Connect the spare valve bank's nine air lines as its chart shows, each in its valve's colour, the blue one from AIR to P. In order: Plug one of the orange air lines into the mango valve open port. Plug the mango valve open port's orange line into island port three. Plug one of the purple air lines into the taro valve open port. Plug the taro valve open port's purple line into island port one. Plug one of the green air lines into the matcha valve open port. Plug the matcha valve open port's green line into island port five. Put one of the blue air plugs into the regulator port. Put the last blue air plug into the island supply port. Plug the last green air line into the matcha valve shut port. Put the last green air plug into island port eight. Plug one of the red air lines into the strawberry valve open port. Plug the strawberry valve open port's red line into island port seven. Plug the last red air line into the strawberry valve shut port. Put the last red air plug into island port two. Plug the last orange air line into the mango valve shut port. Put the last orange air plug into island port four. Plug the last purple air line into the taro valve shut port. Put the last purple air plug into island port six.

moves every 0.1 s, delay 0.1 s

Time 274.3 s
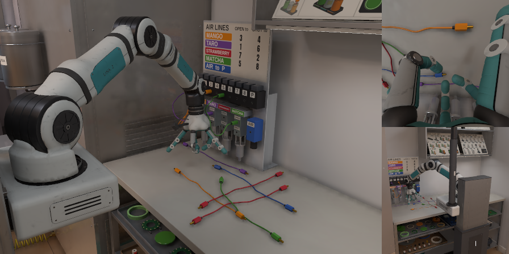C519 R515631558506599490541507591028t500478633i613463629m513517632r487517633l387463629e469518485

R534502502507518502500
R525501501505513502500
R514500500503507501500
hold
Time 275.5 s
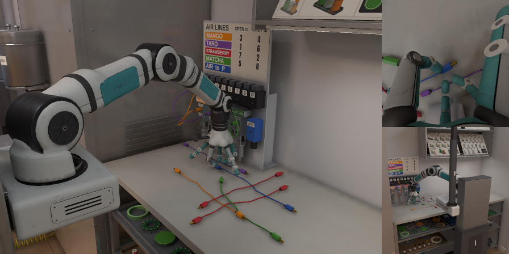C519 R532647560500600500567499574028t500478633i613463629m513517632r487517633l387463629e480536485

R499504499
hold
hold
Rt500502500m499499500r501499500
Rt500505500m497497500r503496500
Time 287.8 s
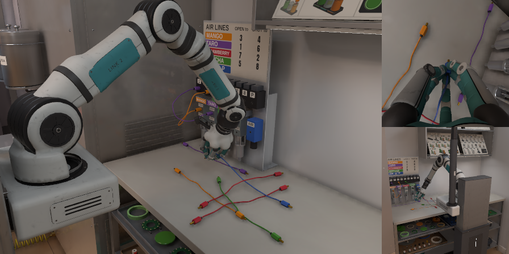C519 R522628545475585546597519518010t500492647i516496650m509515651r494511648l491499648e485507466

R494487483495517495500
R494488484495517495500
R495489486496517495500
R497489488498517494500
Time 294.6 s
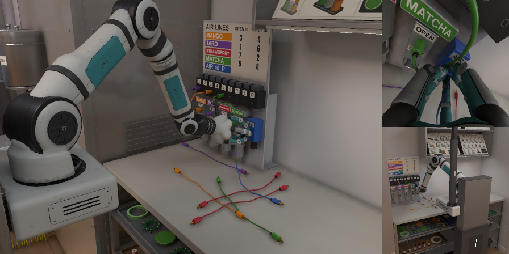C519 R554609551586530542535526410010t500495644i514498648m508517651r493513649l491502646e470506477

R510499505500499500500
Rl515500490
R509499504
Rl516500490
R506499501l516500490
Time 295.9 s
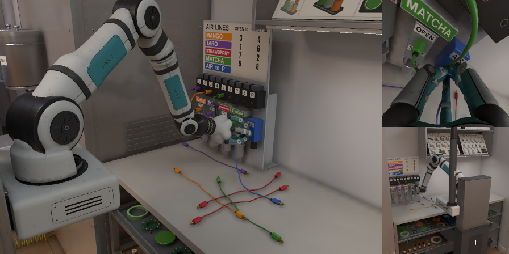C519 R554609551585529543536526411010t500495644i514497648m508518651r493513649l491502645e470505476

Rt500488499i508497500m506506500r494506500l493494501
Rt500484501i508497499m506506499r494506499l493496500
Rt500480503i508497499m506506499r494506499l492497500
Rt500484504i508497499m506506499r494506499l492497500
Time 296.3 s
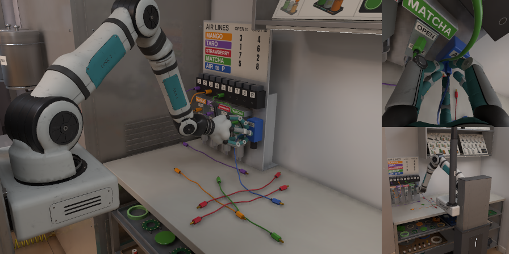C519 R553609550585530543536526410035t500477643i524493647m515524650r487520648l484495645e470505476

Ri509496500m506506499r494507500l491497500
Rt500496501i507497500m504503498r495507499l490497501
Ri505498500m502501498l488496501
Rt500498500l491497501
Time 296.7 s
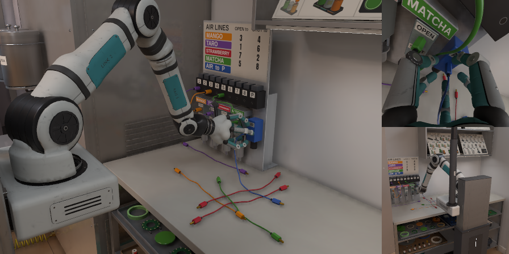C519 R553609550585530543536526410055t500465646i534489647m521530648r480529647l471491646e470505476

Rm500500499r499501500
hold
R499498498
R494496496
R488495493
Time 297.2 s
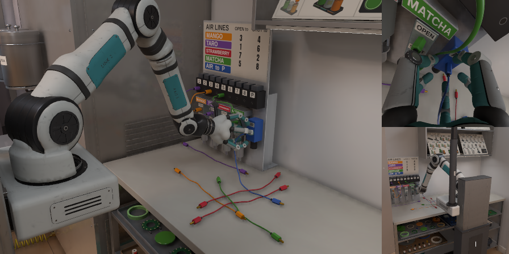C519 R553609550585530543536526410057t500464646i535489647m521529647r479530646l466489646e470505476

R485494491
R484494489
R476496483
R468498477
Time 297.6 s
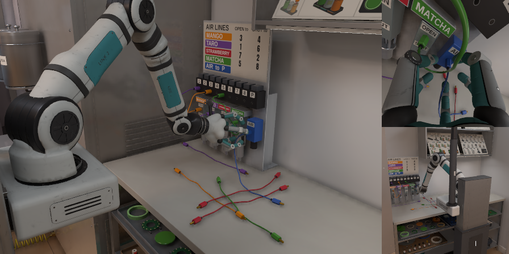C519 R547607547585530543536526410057t500464646i535489647m521530647r479530646l466489646e467501475

R464499473
R464499473
R464499473
R466499474
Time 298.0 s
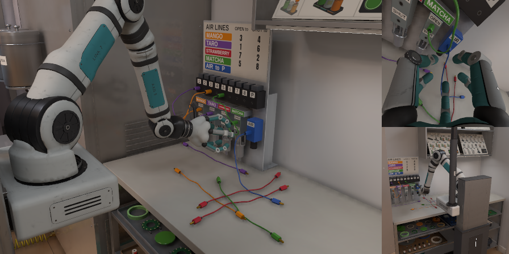C519 R532607536585530543536526411057t500464646i535489647m521530647r479530646l466489646e460495472

R472499478
R480500484
R490500491
R497499496
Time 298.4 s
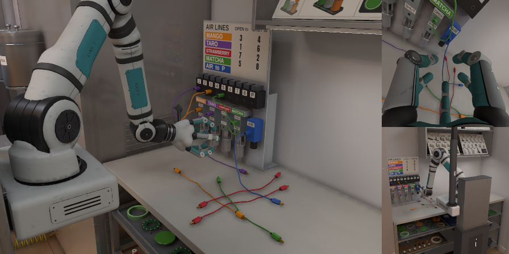C519 R519607527585530543536526411057t500464646i535489647m521530647r479530646l466489646e454491471

hold
hold
R499499497494498499500t500494498i532489504m504505498r496505498l467489504
R499499495487494498500t500498494i578475482m501502494r499502494l422474483
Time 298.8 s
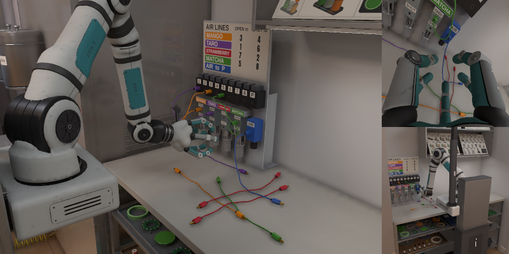C519 R519607527585530543536525410057t500463646i536488647m521530647r479530646l464488647e454491471

R499498492479490497500t500503490i571477480m499498490r501498490l429477480
R498497490474487496500t500508489m496494489r504494489
R497497489473485496500t500509492m495493492r505493492
R498498489473484496500t500508496r502497496
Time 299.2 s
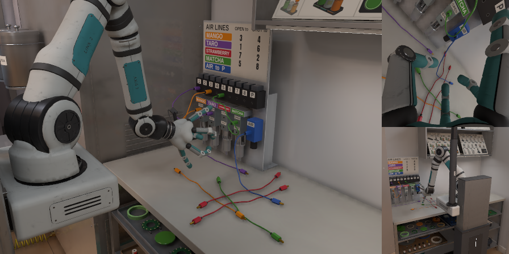C519 R518606523579542545554488417048t500468634i611464630m519526634r481526634l389464630e453485463

R498498490473482495500r502497499
R498498490474482495500t500503500m498497499r503496499
R498497490475481494500t500499503i499500501m497495498r503496498l500500501
R498497490475480494500t500492503i500500499m499499500r501499500l499500500
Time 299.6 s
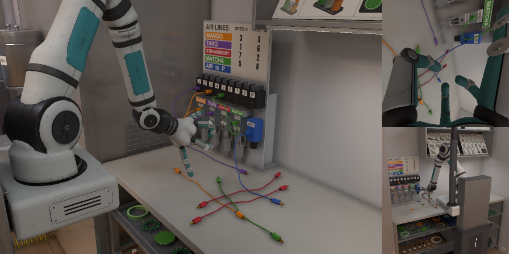C519 R517606520571553546569458441039t500474633i613464629m516522633r484522632l388463629e453480456

R498498490476479494500t500496499m499499500r501499500
R498498490477479494500t500502498i501500499r500500501
R498498490477478493500t500510495i500500501m498497498r502497498l501500501
R498497490478478493500t500516492i498500502m493491494r506491494l504501503
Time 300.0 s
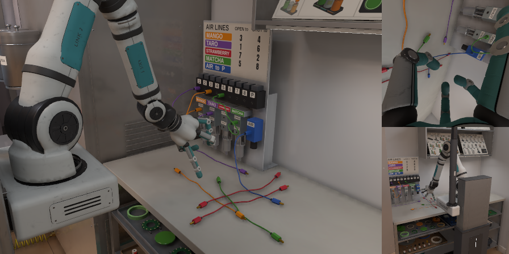C519 R516606516562563546576436485038t500471633i613464629m515521632r485521632l387463629e452476449

R498498490479477493500t500501500i500500501m500500501r500500501l501500500
R499498490480476493500m502503502l499500499
R499498490480476492500m504505503
R499499490481476492500
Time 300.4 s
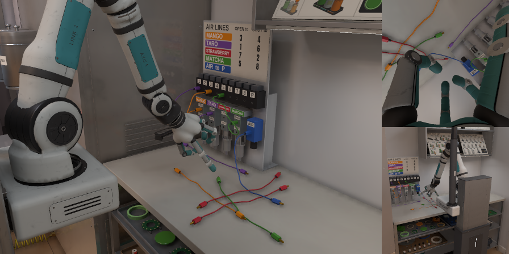C519 R515606512554571546565431532032t500475631i612464630m514519632r486519632l388464629e451474443

R499499491481475492500
R500499490482475492500
R500499491482475493500
R501499491483476494500
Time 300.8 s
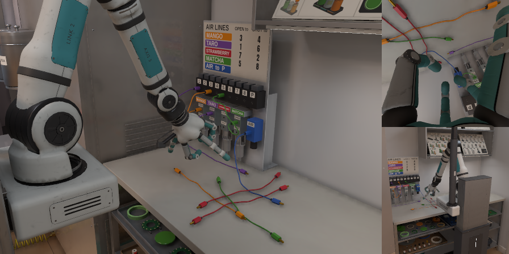C519 R515606508546578543536439571035t500474632i612464629m515521632r485520633l387464629e450472439

R501499494489483497500
R501500496494491500500
R501500497496494500500
R500499497497495500500
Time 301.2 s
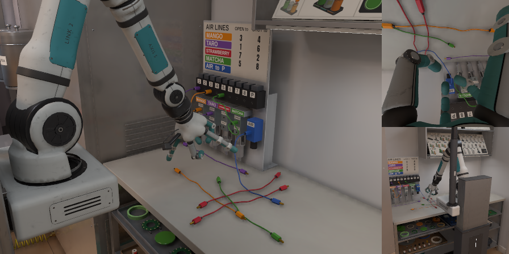C519 R515606507539583541516450585035t500474632i612464629m515521632r485521633l387464629e450472437

R500499497497496500500
R501499496497496500500
R502499496496496500500
R501499497497495501500
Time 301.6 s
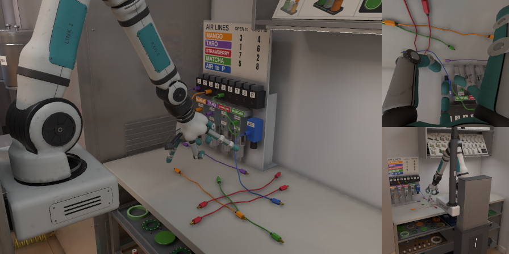C519 R515606506537584539510455589035t500474632i612464629m515521632r485521633l387464629e451472436

R500500498497495501500
R500500498498495500500
R501499497496493500500
R503500494491484502500
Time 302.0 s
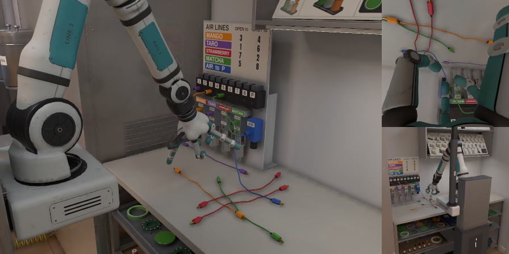C519 R515606505534587537503460591035t500474632i612464629m515521632r485521633l387464629e451472436

R505501492487476502500
R506501492487472500500
R507502492487470497500
R510504491488470496500
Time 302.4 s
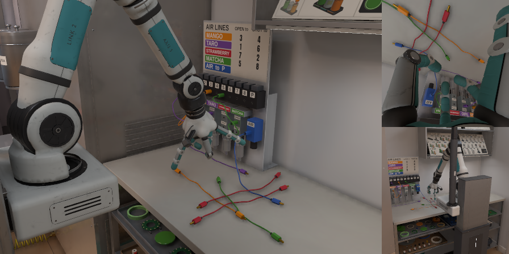C519 R517607503521593530469477592035t500474632i612464629m515521632r485521633l387464629e454473437

R514506492489470497500
R523509493489470498500
R533513494489470498500
R542517494490470499500
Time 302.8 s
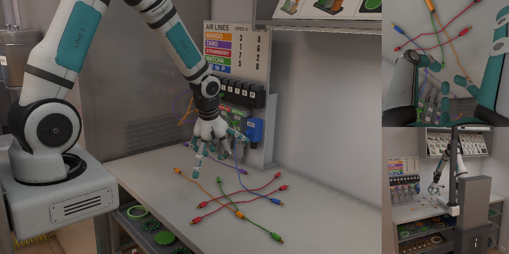C519 R525611500513597521430494571035t500474632i612464629m515521632r485521633l387464629e461476440

R548520494490470500500
R550521494491469500500
R549521495492469500500
R549521495493469500500
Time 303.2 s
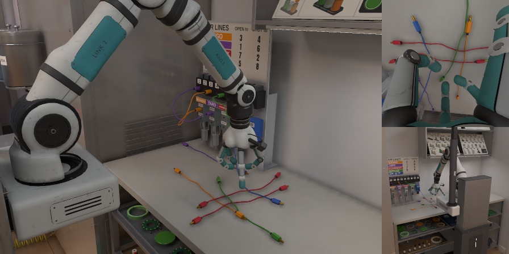C519 R546620498504599511405501531035t500474632i612464629m515521632r485521633l387464629e478488447

R547520495493469500500
R543518496494472501500
R536515497496476501500
R528512496497482500500
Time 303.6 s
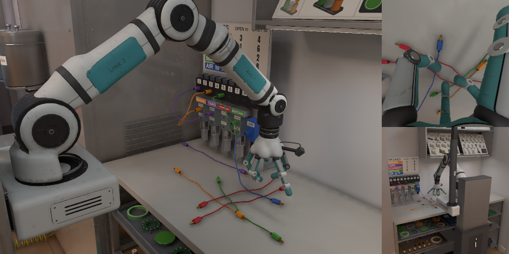C519 R566629496499600502401500487035t500474632i612464629m515521632r485521633l387464629e493505452

R520508497498487499500
R510503499
R502500499
R499499499
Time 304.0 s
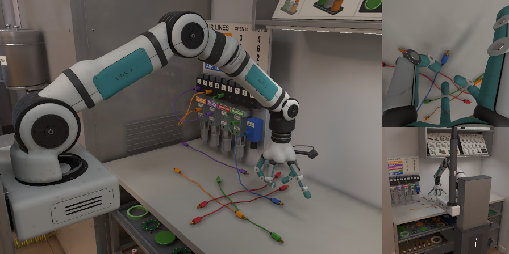C519 R573632495499600499404499472036t500474632i612464629m515521632r485521633l387464629e499514453

R499499499500500500500
hold
hold
hold
hold
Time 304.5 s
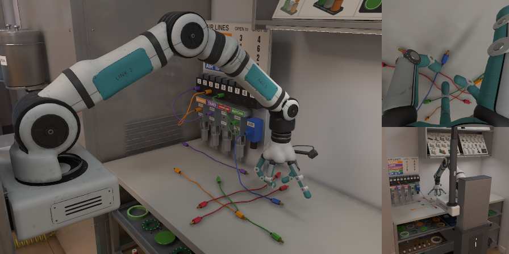C519 R573632495499600499404499472036t500474632i612464629m515521632r485521633l387464629e499514453

hold
R499499500
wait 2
R499502499
R500514499
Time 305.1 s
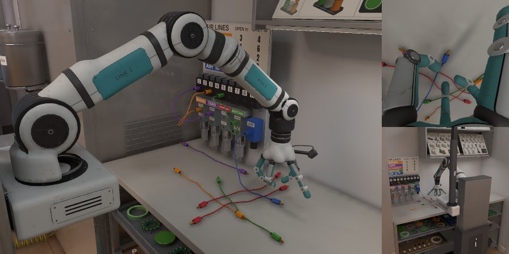C519 R573633495499600499404499472036t500474632i612464629m515521632r485521633l387464629e499514453

R500528498
R500535498
R500532499
R499522499
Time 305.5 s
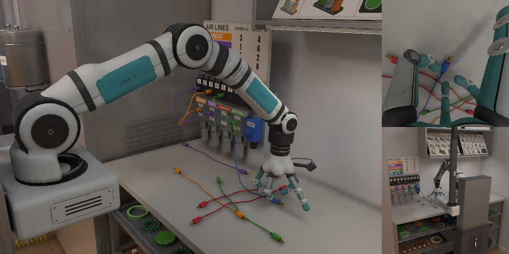C519 R573645495499600499404499472036t500474632i612464629m515521632r485521633l387464629e502520455

R499512499
R500504499
hold
hold
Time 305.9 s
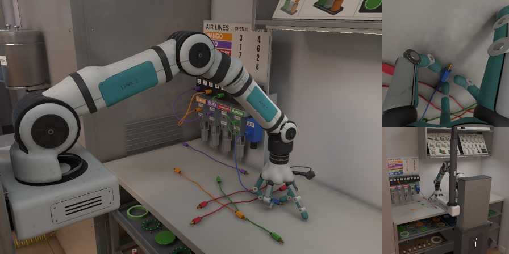C519 R573650495499600499404499472036t500474632i612464629m515521632r485521633l387464629e503525456

Rt500502501m499499501r501498500
Rt500505501m497496501r503496500
Rt500505500m497496500r503496500
Rt500505500m497495500r503496500
Rt500505500m497495500r503496500
Rt500504500m497496500r503495500
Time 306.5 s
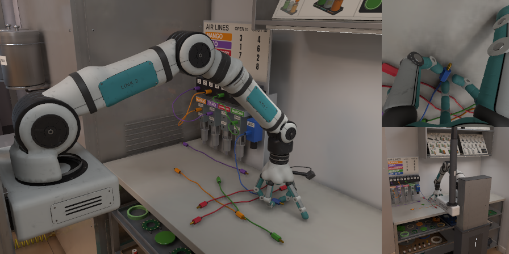C519 R573650495499600499404499472026t500479633i612464629m512517633r488517633l387464629e503525456

Rt500505499m496496499r503495499
Rt500505499m496496499r501499499
Rt500499500m497496500
Rt500503498m498497498r503496498
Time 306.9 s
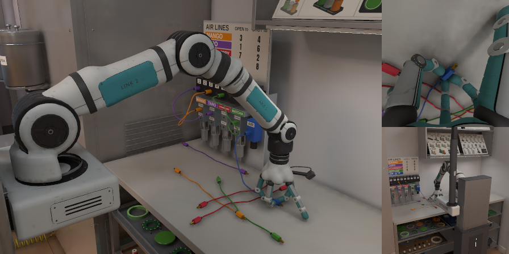C519 R573650495499600499404499472015t500485633i612464629m509512633r491513633l387464629e503525456

Rt500511491i496501504m494491491r507490492l505501504
Rt500519485i494502505m491486486r511485487l506502505
R499499499t500518485i494502505m491486486r510486487l506502505
R499496499i494502505l506502505
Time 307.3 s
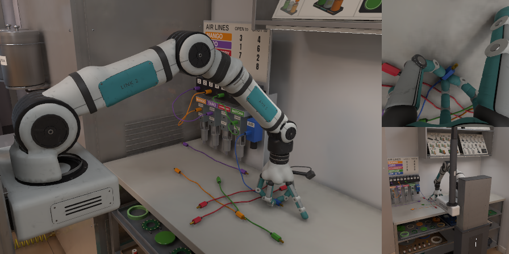C519 R573650495499600499404499472010t500486631i610464632m507511632r493510631l389464631e503525456

R500492498i494502505m491485486r510486487l506502505
R502489496t500518484i494502504r510486486l506502505
R504487494i494502504r510485486l506502504
R505487494i494502504m490485485l506502504
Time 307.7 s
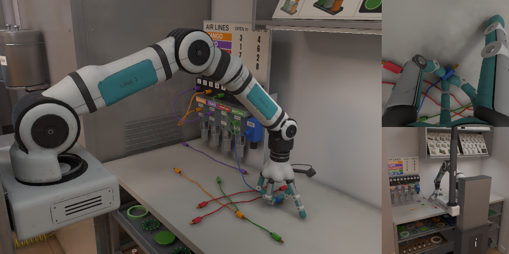C519 R573647495499600499404499472010t500487632i602467638m507511632r493510632l395466636e503523455

R505488494500501500500i493502504l506502504
R503492496r511485485l507502504
Rt500517485i496501502m491485486r510486486l507502504
Rt500514489i495502502m493488490r508489490l507502504
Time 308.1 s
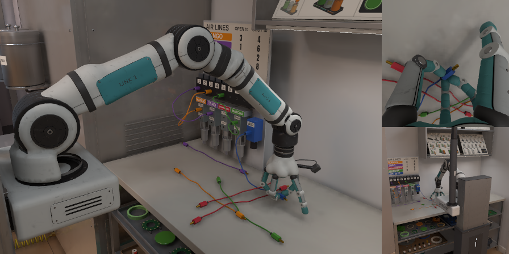C519 R576643493499600499404499473010t500487631i594469643m506511632r492510632l403469641e503521453

Rt500513489m494488490l506502503
Ri495502502l506502503
Rt500513489i492502502l507502503
Ri481506506l519506507
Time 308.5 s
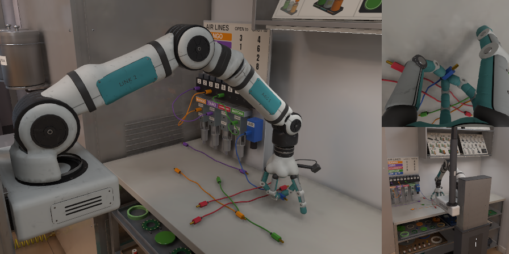C519 R575643493499600499404499473010t500487632i588472645m506511632r493510632l411471645e503521453

Ri481506506l519506506
Ri481506504l519506505
Ri484505502l520506503
Ri487504501l520506502
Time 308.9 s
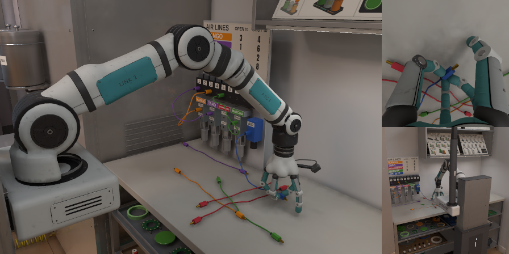C519 R575643493499600499404499473010t500487632i569478651m506511632r493510632l430477652e503521453

Ri490503500l520506501
Ri492503499m493488490l519507499
Rt500510491i494502498m493488489l519507498
hold
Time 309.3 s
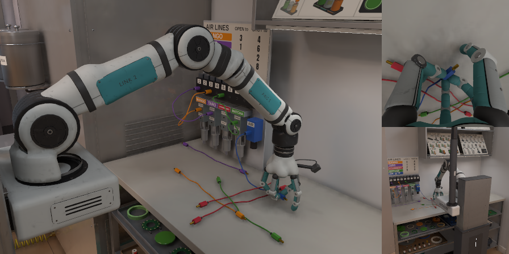C519 R575643493499600499404499473009t500490630i554482651m507511633r493511632l454485653e503521453

hold
Ri494502498r495506499l515505495
Ri493502498r495507500l513504498
Ri494502497r490512508l511503498
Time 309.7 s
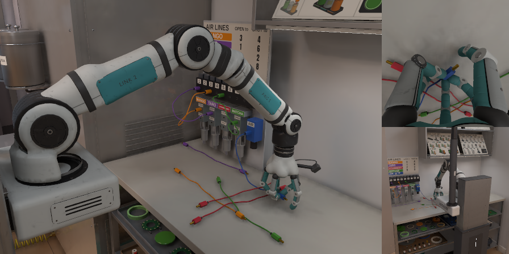C519 R575643493499600499404499473009t500490629i550484649m506512633r492512632l470490651e503521453

Ri496501498r491511508l510503498
Rt500507494m495486489r496505506l511503497
Rr499502504
Rr501500502
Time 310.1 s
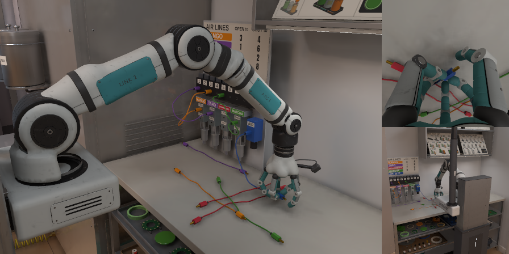C519 R575643493499600499404499473019t500491628i543486647m505513633r483524639l484495648e503521453

hold
hold
Rr505493501
hold
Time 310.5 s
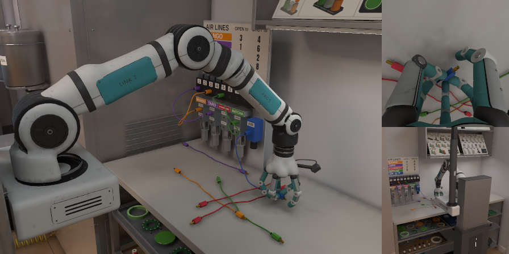C519 R575643493499600499404499473019t500491628i543486647m505513633r483524641l488496647e503521453

Rr505493501
Rr505493501
Rr505493500
Rr503495501
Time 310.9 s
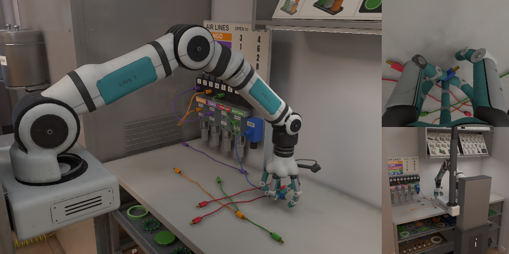C519 R575643493499600499404499473012t500491628i543486647m505513633r489516643l488496647e503521453

hold
hold
hold
Rt500489512m505506499r499501503l501501500
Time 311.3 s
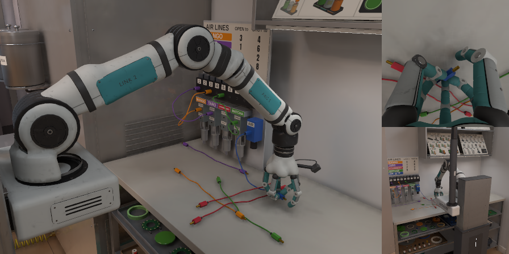C519 R575643493499600499404499473009t500491629i543486647m505513633r491512645l488496647e503521453

Rt500488512m510509506r500500503
Rt500487512m513510508r499501502l502502499
Rt500488510m509509507l501501499
Rm503505504r500500499
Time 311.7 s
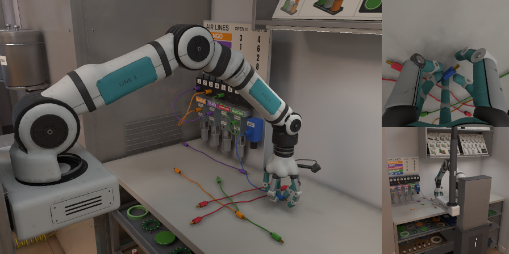C519 R575643493499600499404499473027t500478642i543486647m516521639r491513648l489497647e503521453

Rt500497503m498501502l500499500
hold
hold
Rt500501500l499500500
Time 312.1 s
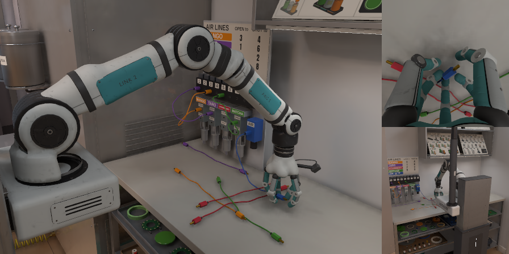C519 R575643493499600499404499473032t500473647i543486647m515524641r491513647l489496646e503521453

hold
hold
hold
hold
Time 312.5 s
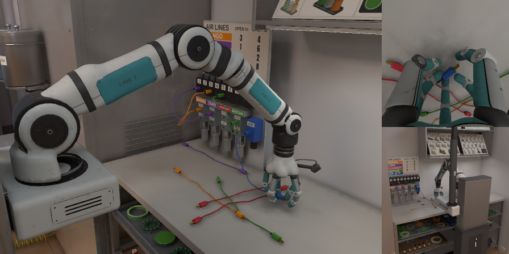C519 R575643493499600499404499473031t500473647i543486647m515523641r491513647l488496646e503521453

R499499499497500498500
R499498499494500496500
R499498500491500493500
R499499500488500491500
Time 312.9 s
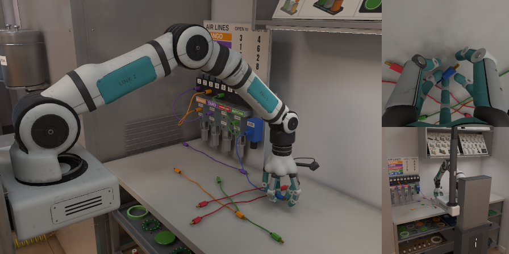C519 R576643493504600493404502473031t500473647i543486647m515523641r491513647l488496646e502521455

R498499501486500491500
R498499501486500491500
R498499501486500491500
R498499500486500490500
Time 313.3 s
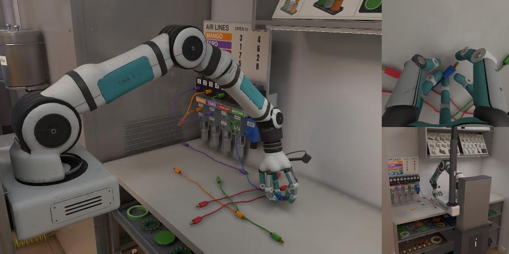C519 R575642493517595473405509471031t500473647i543486647m515523641r491513647l488496646e498522461

R499499500486500490500
R499499500486500491500
R499499501487500492500
R499500500489499492500
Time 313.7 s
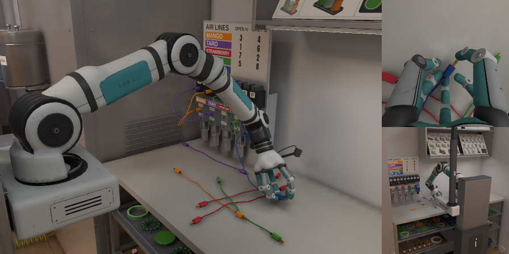C519 R575642493529584455406516469031t500473647i543486647m515523641r491513647l488496646e495526468

R499500500492500494500
R499500499494500496500
hold
R499499499499500499500
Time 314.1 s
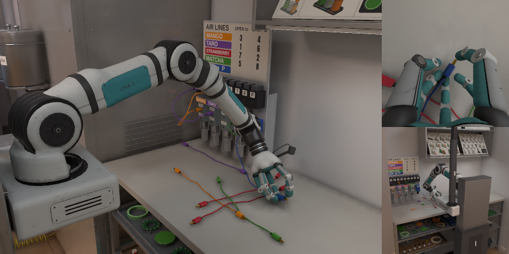C519 R575642493536576446408520467031t500473647i543486647m515523641r491513647l488496646e494531472

hold
hold
hold
Rt500512500i490504501m496492501
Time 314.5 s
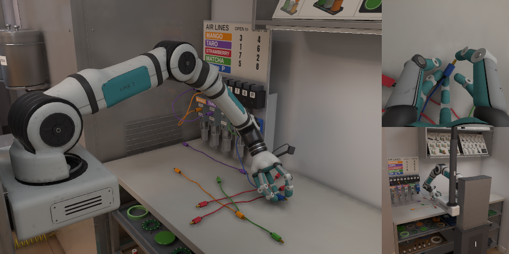C519 R575642493536575445408520467031t500473647i543486647m515523641r491513647l488496646e493532473

Ri492503502
Ri492503502m496493501
Ri492502502m496493500
Ri492502501m495493500
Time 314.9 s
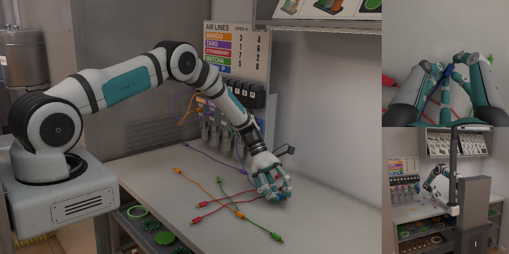C519 R575642493536575445408520467017t500485647i533489649m511515643r491513647l488496646e493532473

Ri492503501m495493500
Ri492503501m495493500l502500500
Rt500502499i491503500m495493499l503501500
Rt500503498i492503500m495493499l506503498
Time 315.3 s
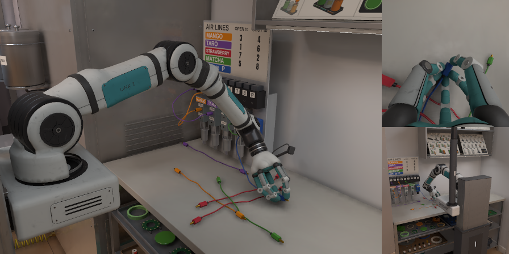C519 R575642493536575445408520467014t500485647i527491651m508511645r491513647l486495648e493532473

Rt500504498i490504499m496492499l508504496
Rt500504497i489505497m497492499l511506494
Rm499491499l512506492
Rt500499501m496494497l503501498
